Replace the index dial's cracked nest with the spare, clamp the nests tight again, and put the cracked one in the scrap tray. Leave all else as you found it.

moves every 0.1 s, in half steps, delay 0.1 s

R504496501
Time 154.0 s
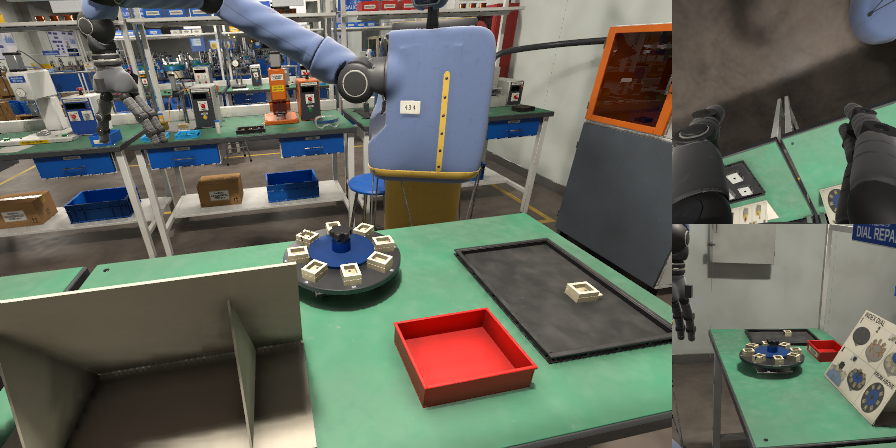C527 R356552490500600500597500475152t500408677i515590678m485590678e400458591

R504496501
hold
R501496503
R501496503498500499500
hold
R501496503498502499500
R501494503496502499500
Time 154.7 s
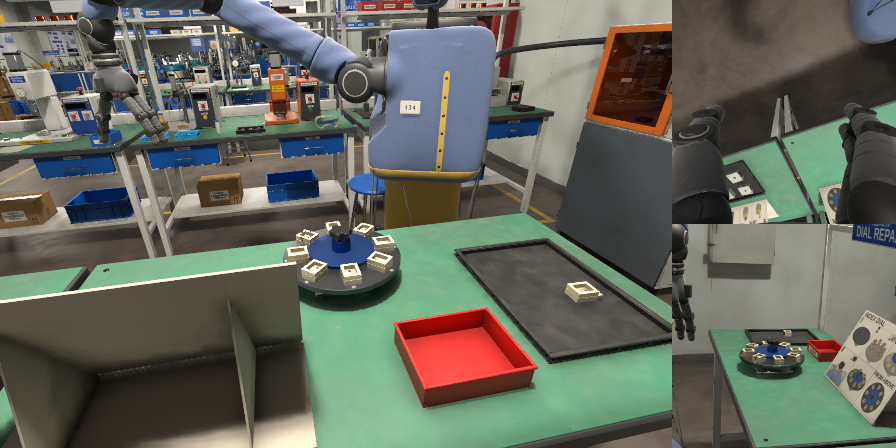C527 R356552490501600499597499475152t500408677i515590678m485590678e399459592

R501494503
R501496503496500499500
R499494502496502499500
R499494502494502498500
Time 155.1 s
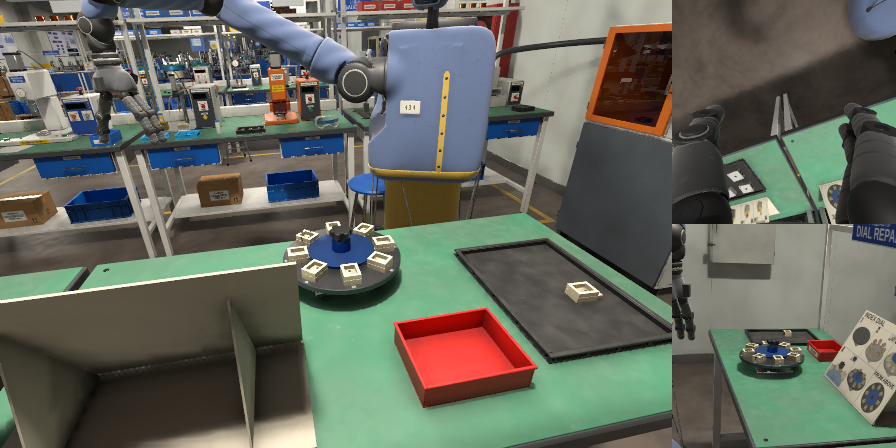C527 R356552490502600497596498474152t500408677i515590678m485590678e399460594

R499494502494502498500
R501496504494502498500
R499494502492502498500e494514513
R499492502493502496500
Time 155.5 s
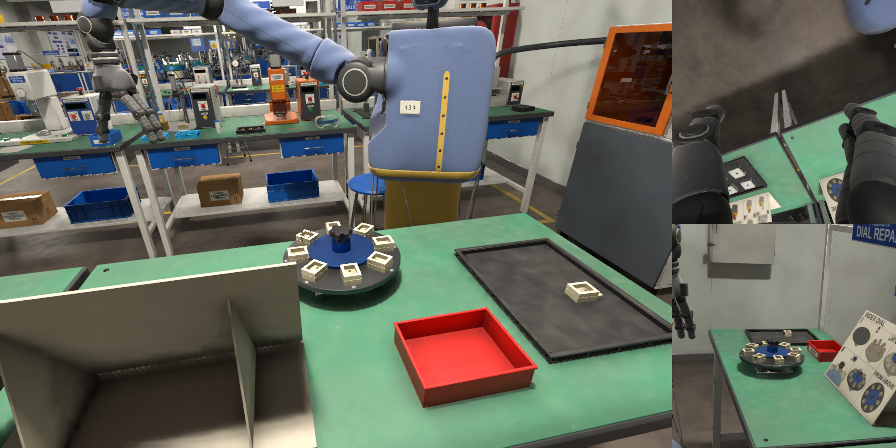C527 R355552491503600493596495472152t500408677i515590678m485590678e398463597

R499492502493502496500
R499494502492502498500
R499494502492502498500
R500494500491502495500
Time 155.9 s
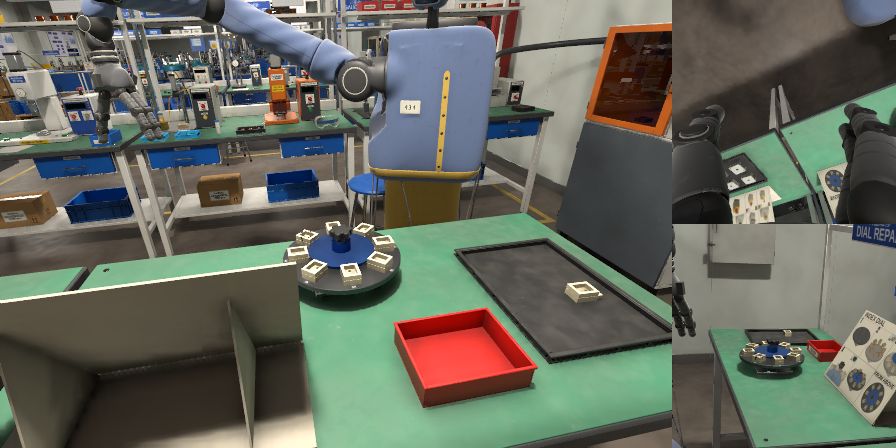C527 R354551490506599488595491471152t500408677i515590678m485590678e397466601

R501494498491502495500
R501494498491502495500
R501494498491502495500e493526517
R501494498489502496500
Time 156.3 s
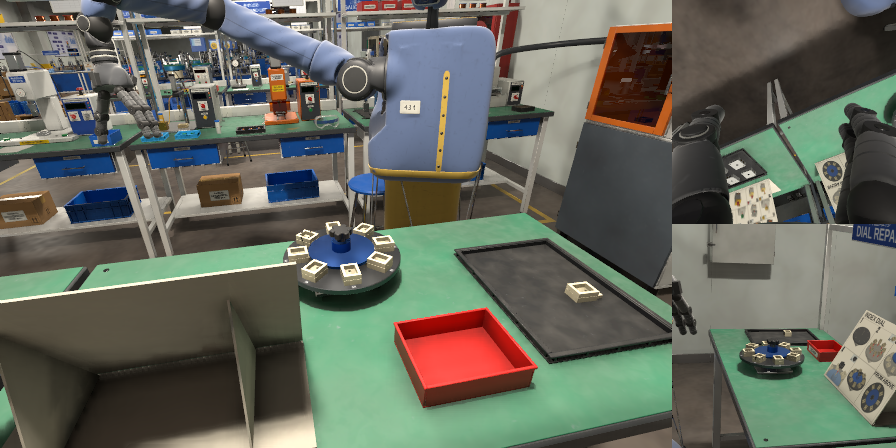C527 R354550490509598481595486471152t500408677i515590678m485590678e396471604

R501492496489502496500
R502492494489502495500
R502494494489502495500
R502494492487502494500e491534516
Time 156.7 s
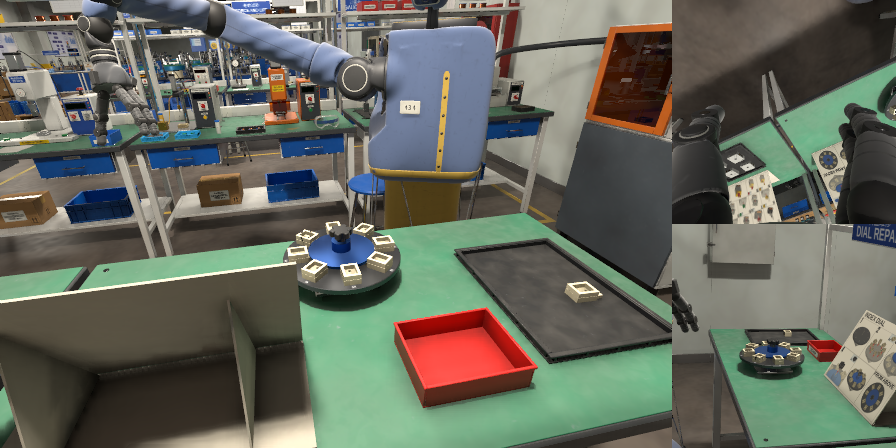C527 R354549488512596474594481471152t500408677i515590678m485590678e394476609

R503492490487502494500
R503490490488502492500
R504492489488502492500
R504494487487500494500
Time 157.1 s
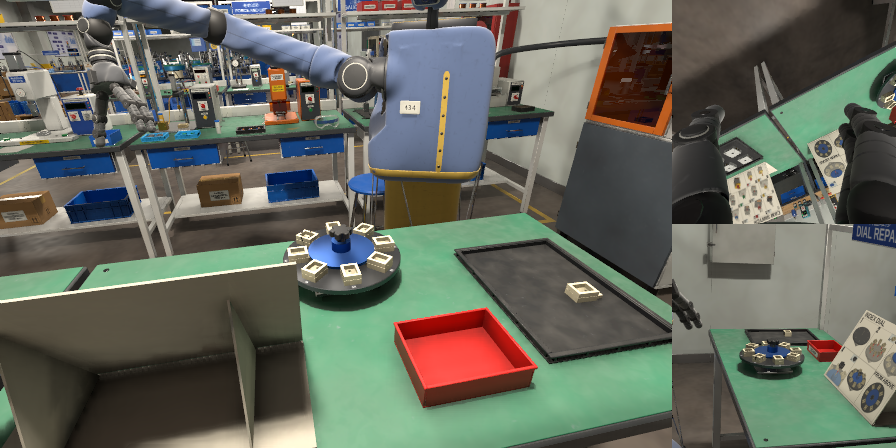C527 R354549486516592465592473471152t500408677i515590678m485590678e393483612

R506494487487500494500
R509496486488502492500
R509498484488502492500
R511502485490500493500
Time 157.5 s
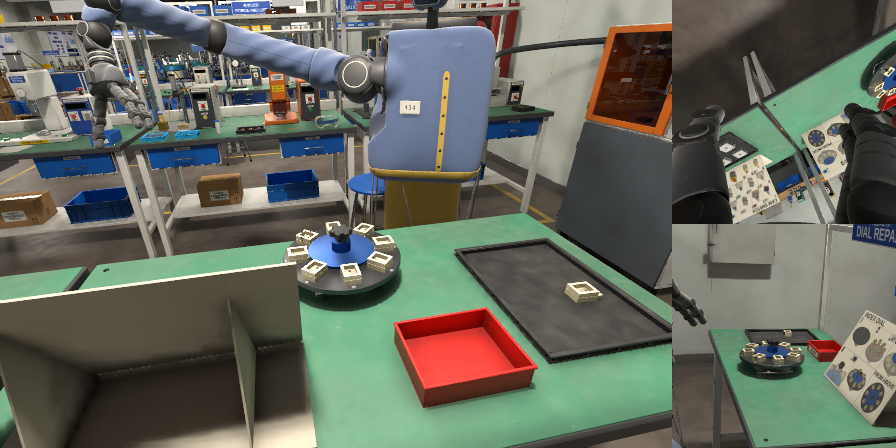C527 R354548483520588457590466473152t500408677i515590678m485590678e391491615

R513506485490500491500
R517508484490500491500
R520514483492502491500e487550496
R522518482495502490500
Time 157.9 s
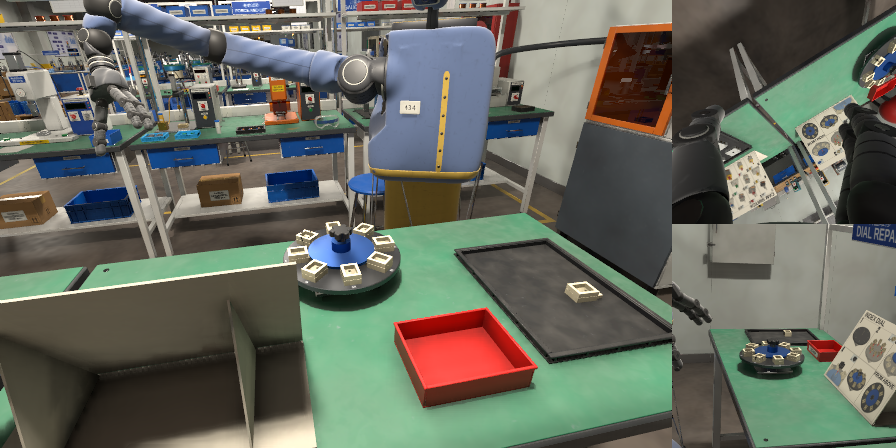C527 R357550479526583451588459476152t500408677i515590678m485590678e389499616

R527522481497500489500e487548488
R529526480497500489500e488548484
R534528479499500489500e488548484
R536530478499498489500e490542484
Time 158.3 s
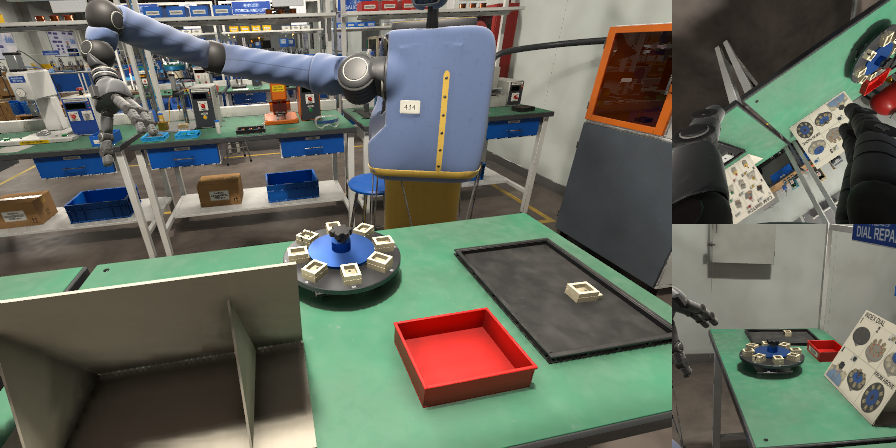C527 R362555475531580448584451476152t500408677i515590678m485590678e387508614

R541532475501498490500e489542480
R542532473501498490500e488544477
R544528472501498490500
R547526470501498490500e491536474
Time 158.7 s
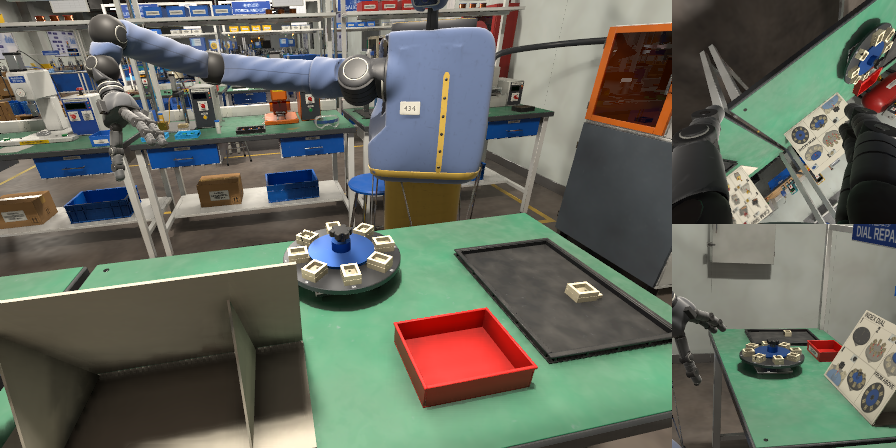C527 R369562469538577449580445476152t500408677i515590678m485590678e385517610

R551528470503498490500
R552524466502496492500
R555520465502496492500
R557518465502496492500e492528464
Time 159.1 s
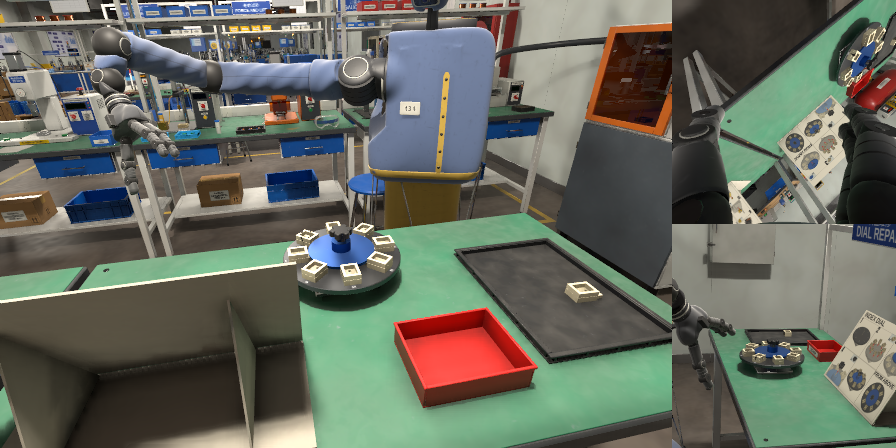C527 R379568462544575451577440477152t500408677i515590678m485590678e383524605

R559516466502494492500
R559514464502494492500
R560512462502494492500
R562506463502494494500
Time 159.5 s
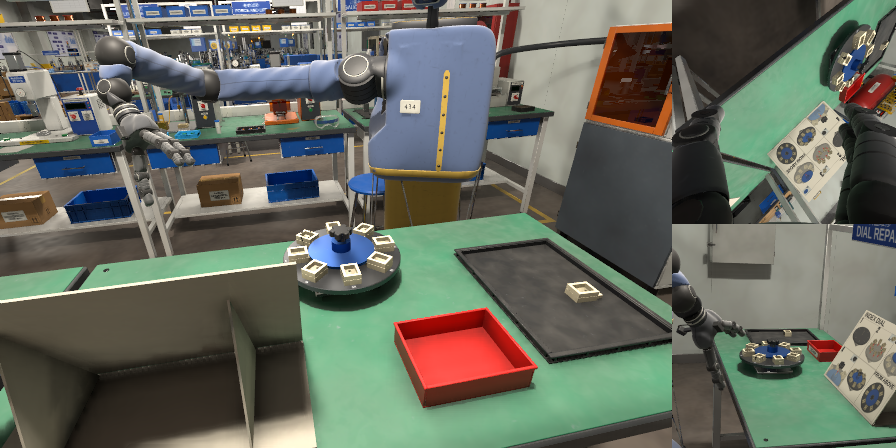C527 R391572454550574454574437478152t500408677i515590678m485590678e381532596

R564506463504494495500e495512456
R565504466506494495500e494478465
R571500461506492495500e498472460
R585502455506490495500
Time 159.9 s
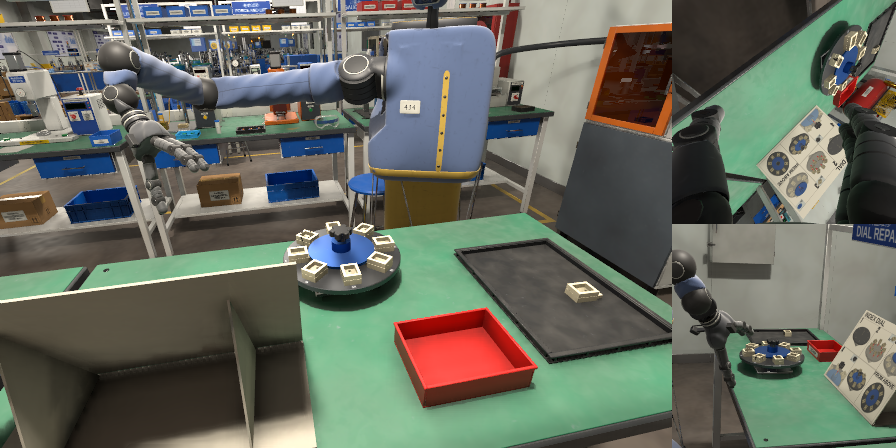C527 R401574448554573457573435480152t500408677i515590678m485590678e380536589

R598500448508490496500e495484434
R604494446508488496500
R601494452507488498500e500486431
R583494463506492500500
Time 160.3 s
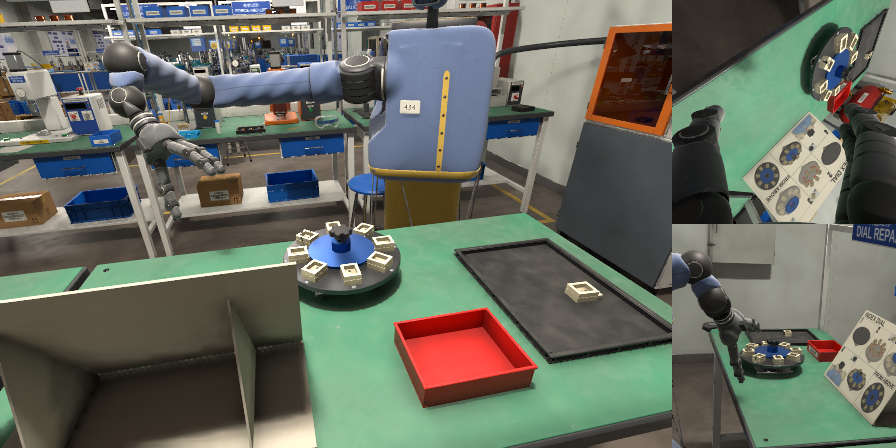C527 R415574440558573463572433481152t500408677i515590678m485590678e379534578

R564490476504494501500e499488456
R564492476504492501500e502486453
R565490474504492501500e503484451
R568492475506494502500e503484451
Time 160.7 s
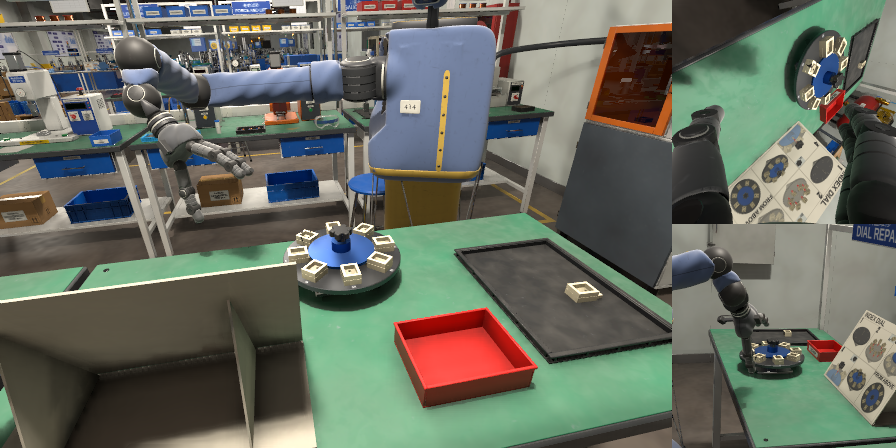C527 R431574433559575470574435483152t500408677i515590678m485590678e380531567

R570490478505494504500e506478447
R567490479505492506500e506478447
R567490479506492506500e506472445
R567494481506492506500e511474443
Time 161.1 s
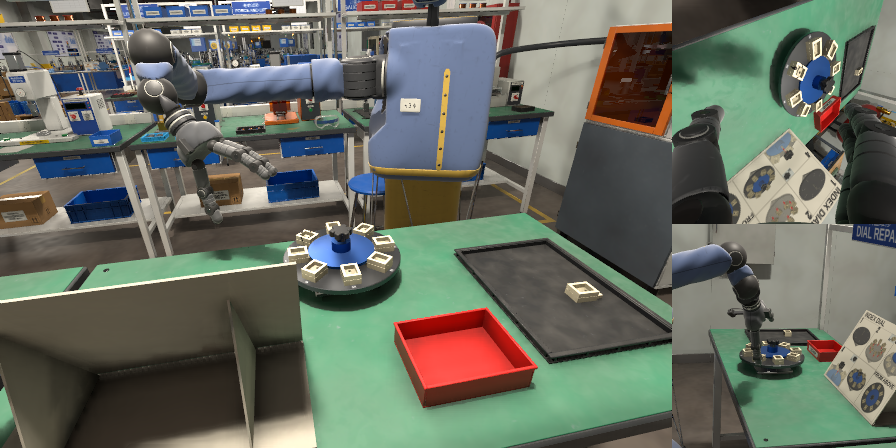C527 R445572428559577476576437484152t500408677i515590678m485590678e381526556

R566488483506494506500e513468445
R565488485506494506500e512462449
R562494490506494508500e512464454
R557492490506494508500e514462454
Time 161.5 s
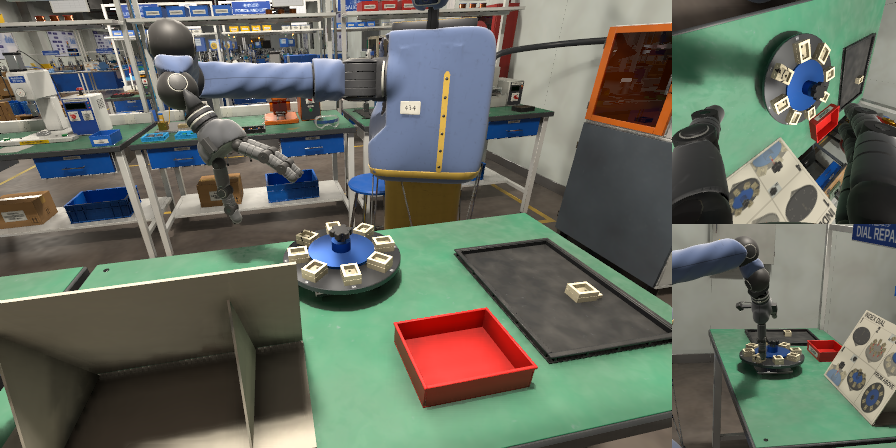C527 R458572424556581483580441485152t500408677i515590678m485590678e383520544

R555492492505496510500e515460457
R550492493505496510500e517458457
R547490496505496510500e519456460
R544490499505496510500e520456462
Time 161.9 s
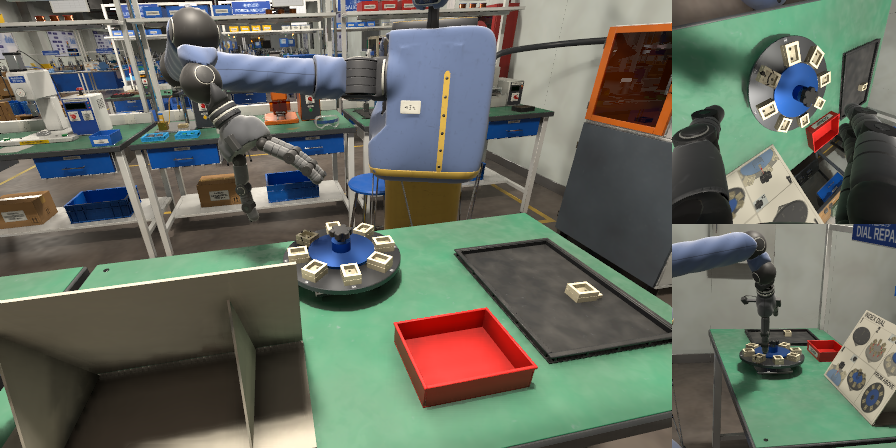C527 R469571422551585488584447485152t500408677i515590678m485590678e386511534

R542492500505496512500e521454465
R537492501505498512500e523452467
R533492502505498512500e521454471
R529492503505498512500e521454473
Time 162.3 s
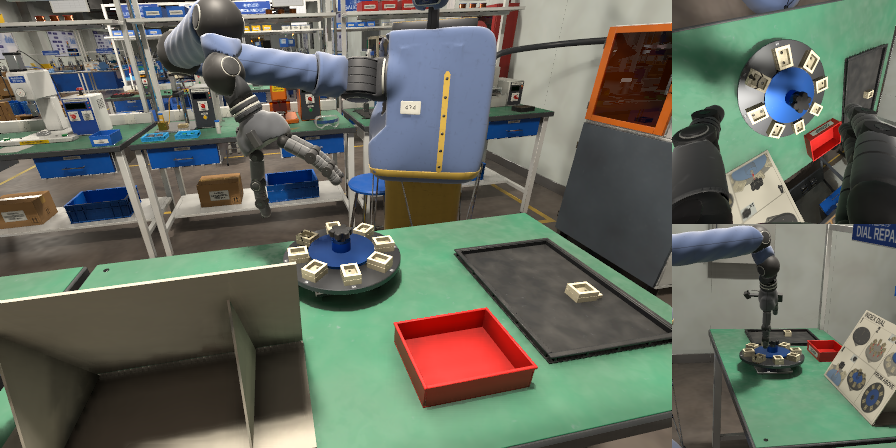C527 R477570421545589493588455486152t500408677i515590678m485590678e391500526

R526494504505500512500e522454475
R524492505505500512500e524452478
R522492505502500513500e525454480
R517490505502500513500e524454482
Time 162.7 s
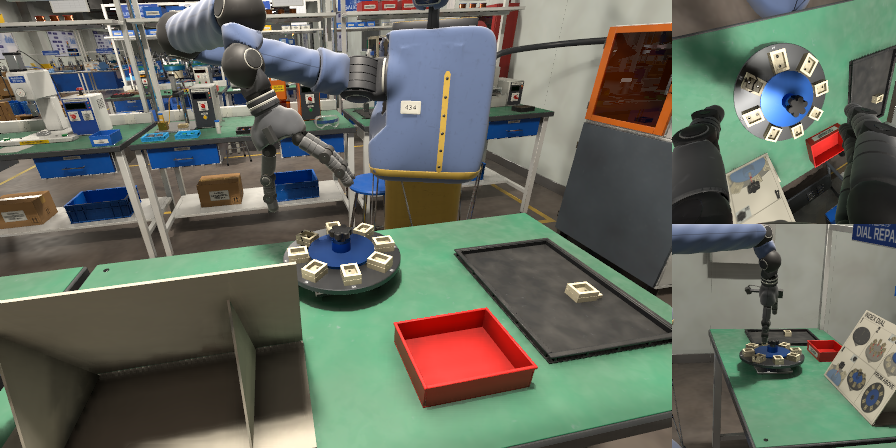C527 R482569422537593496591463485152t500408677i515590678m485590678e396490521

R515492507503500511500e524456484
R513492506503500511500e523456486
R510492507502502513500e525458487
R508490507502502513500e524458491
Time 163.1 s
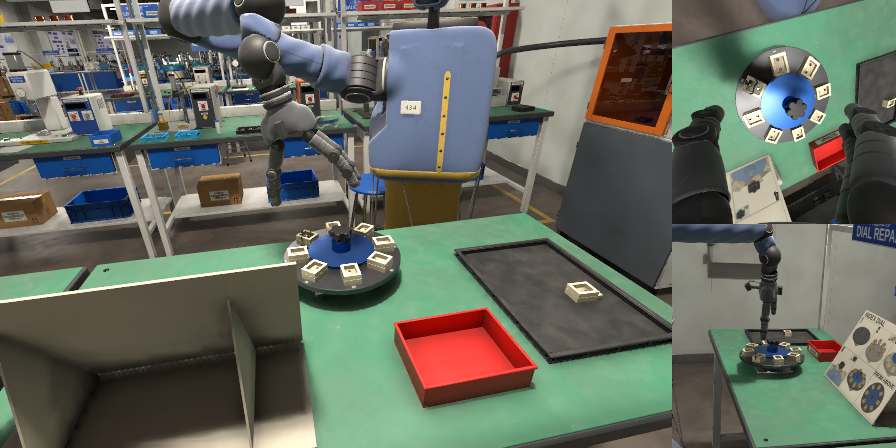C527 R484568423529596498594471484152t500408677i515590678m485590678e401480518

R506490508503502511500e523460493
R504492508503502511500e521462494
R502492507501502511500e521464494
R500492506501502511500e520464496
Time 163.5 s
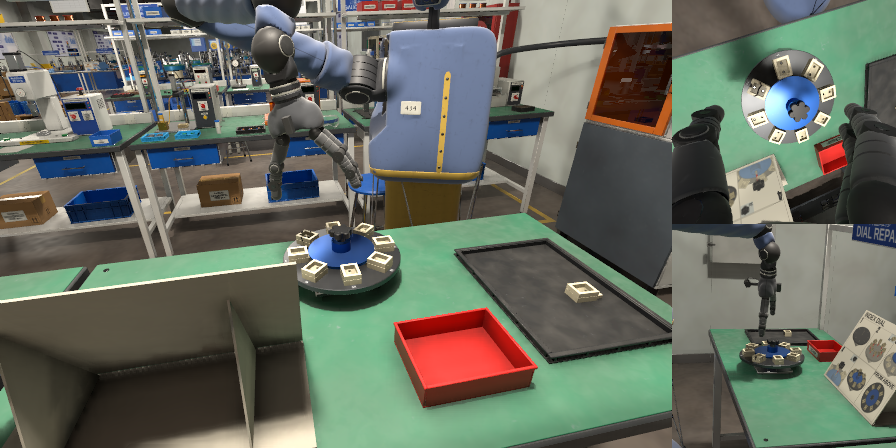C527 R485567424521598499596479482152t500408677i515590678m485590678e406471516

R500490506501502511500e520466496
R500492508501504511500e520470496
R498490508501504509500e519470500
R498492508501502509500
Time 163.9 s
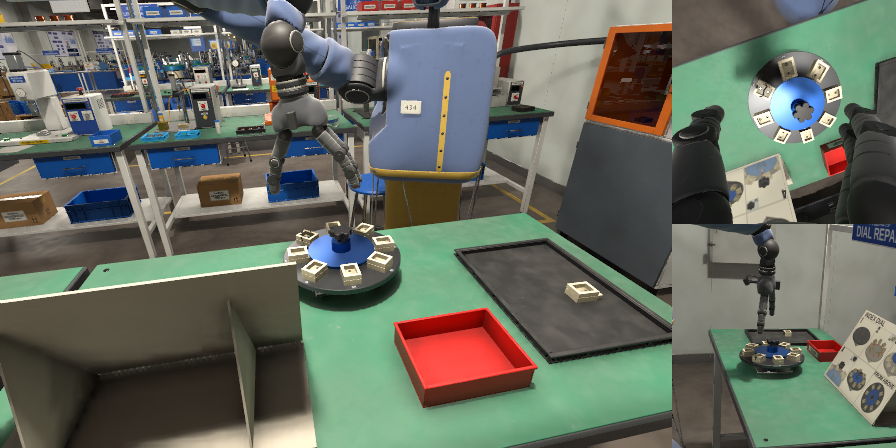C527 R484566425514599499597486480152t500408677i515590678m485590678e411463515

R498490506500502508500e517474499
R496492505500504508500
R496490505500504506500e516476501
R498494506502502507500
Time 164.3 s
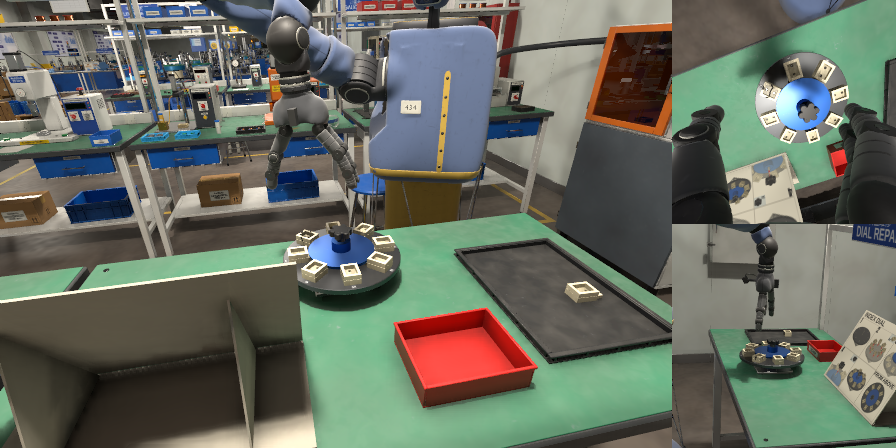C527 R483564426508600499597492477152t500408677i515590678m485590678e415457515

R498492506500502506500e515482500
R498492506500502506500
R496492505e510486501
R499494504501500504500
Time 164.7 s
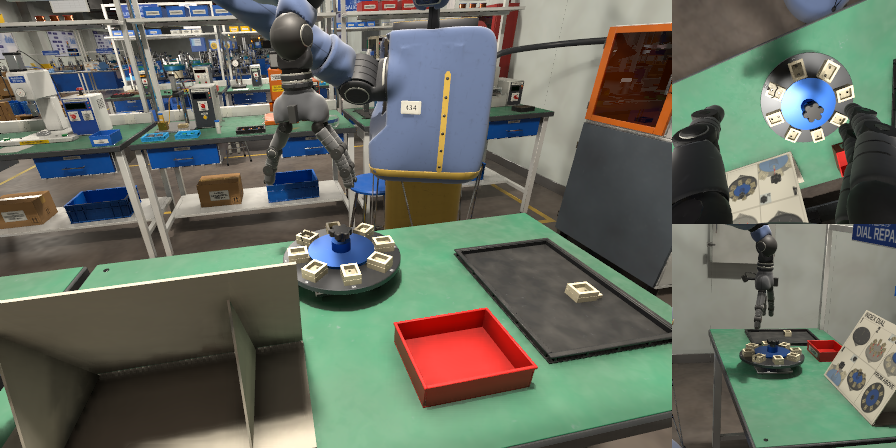C527 R482563427504600500597496476152t500408677i515590678m485590678e418452516

R499494504499502504500
R501494504499502504500
R499494504e506494502
R501496503501500503500
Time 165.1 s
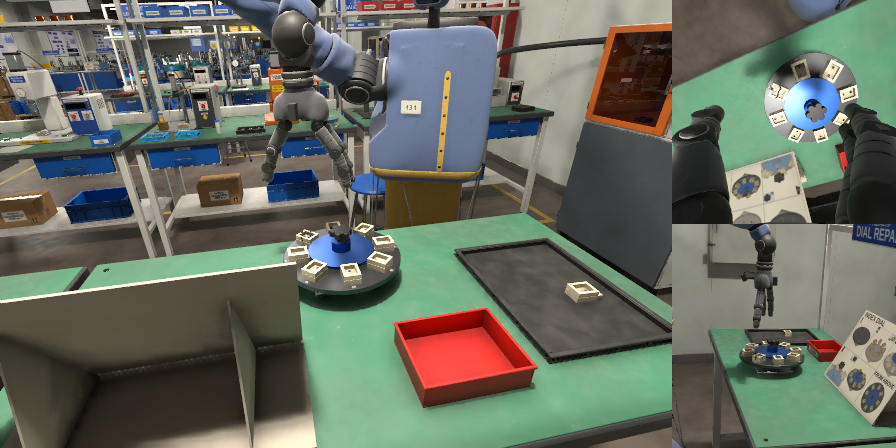C527 R481563428501600500597499475152t500408677i515590678m485590678e419450516

R501496503
hold
hold
hold
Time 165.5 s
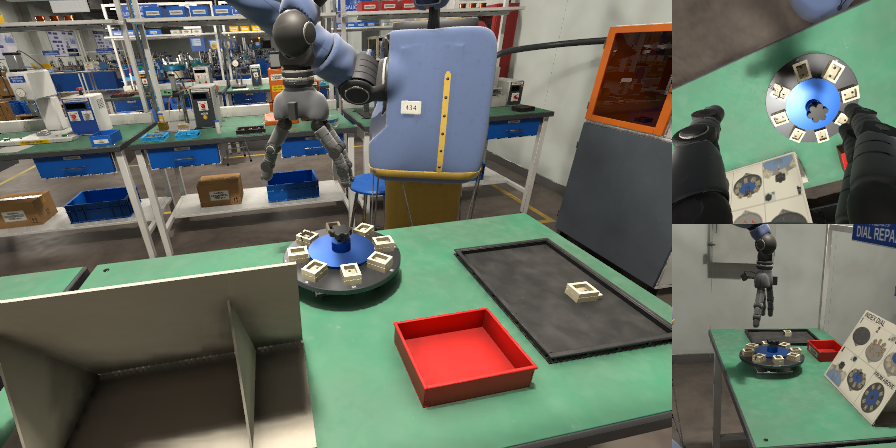C527 R480563428500600500597500475152t500408677i515590678m485590678e420449516

hold
hold
R506496502
R506494502
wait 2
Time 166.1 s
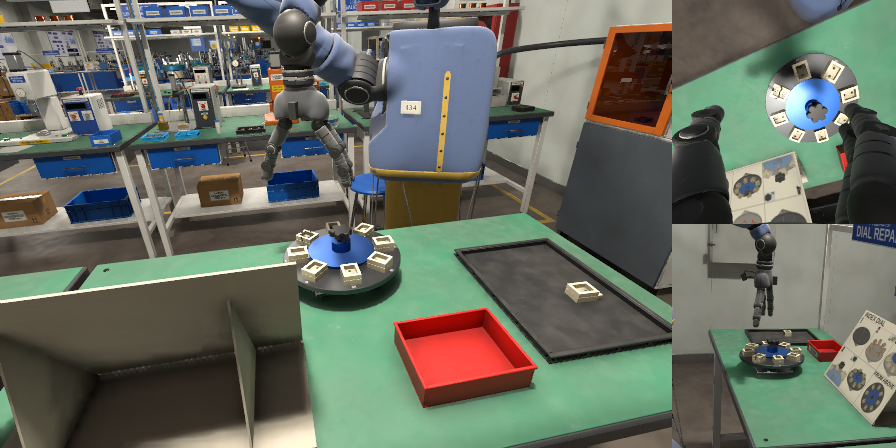C527 R481562428500600500597500475152t500408677i515590678m485590678e421449516

R503498503
Rt500503500i500497500m500497500
R507500498500506500500t500512500i500489500m500489500
R510504495500514500500i500488500m500488500
R515510492500524500500t500510499i500489499m500489499
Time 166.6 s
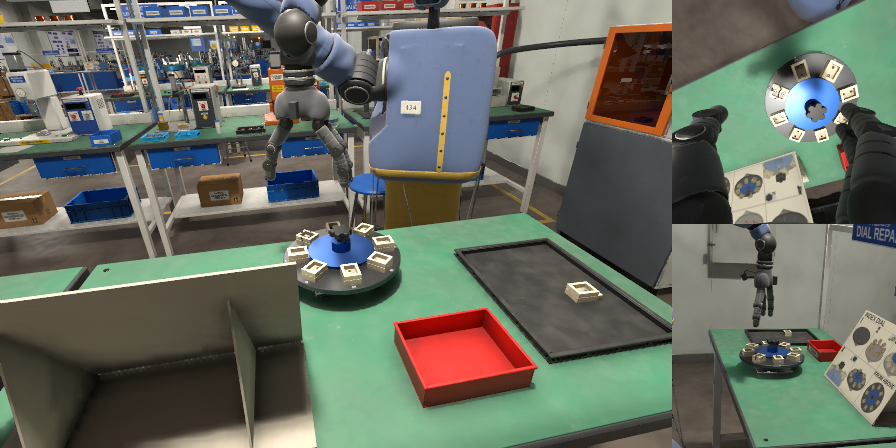C527 R481562428501600500596500472144t500416677i515582679m485582679e421449516

R518514489499532502500t500508499i500490499m500490499
R521514488499534502500t500507500i500489500m500489500e505512476
R521514488498534499500t500506500i500488500m500488500
R521514488498534499500t500506500i500488500m500488500
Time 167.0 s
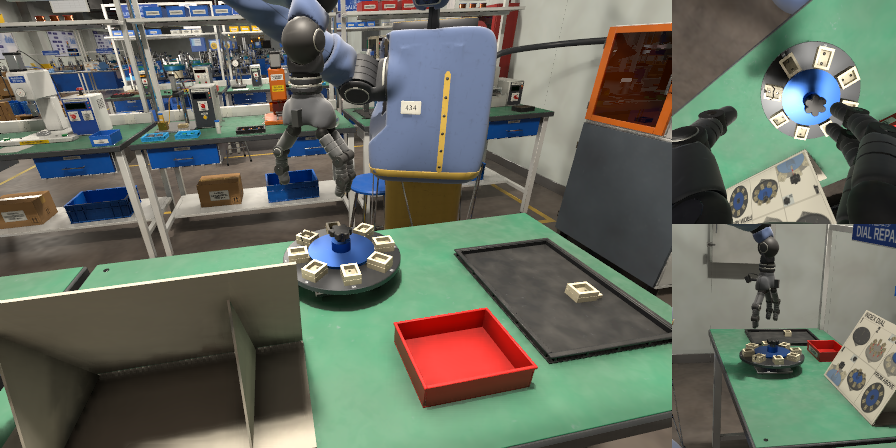C527 R485566425500600500587500451120t500426677i515569678m485569678e422451511

R521514488500534500500t500507500i500488500m500488500e506514475
R521514488500534500500t500508500i500495500m500495500
R521514486500534500500t500509500i500495500m500495500
R519514487498534499500t500509500i500496500m500496500
